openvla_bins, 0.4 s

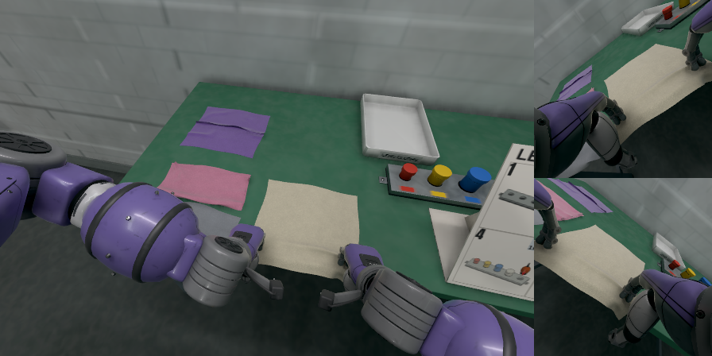R 165 212 506, -1 68 73, 20 -72 67, 61, tips 15 9 125, 24 84 125, 7 85 125, -10 40 66. L -32 182 529, -1 69 73, -20 71 -67, 60, tips 15 -9 124, 23 -84 125, 6 -84 126, -10 -40 66. Base. Head 12 50. Camera 540, 0 -64 -77

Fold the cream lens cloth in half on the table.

128 122 123 144 131 127 188 128 122 128 128 133 128 128 137 129 128 128 128 128 122 124 141 129 127 192 128 132 128 129 123 128 128 121 128 128 128 128 128 128 128 128 128
